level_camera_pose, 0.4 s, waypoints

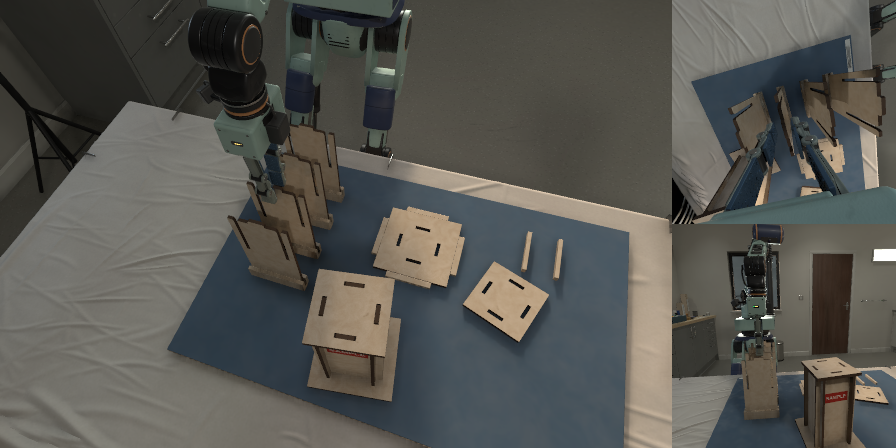R -155 602 462, 0 100 -1, 33 1 94, 27. Base. Camera 838, -6 85 53, 100 8 0
R461650365500600499533501594027 B500500500

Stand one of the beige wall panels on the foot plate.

R461658366500600500534500594023
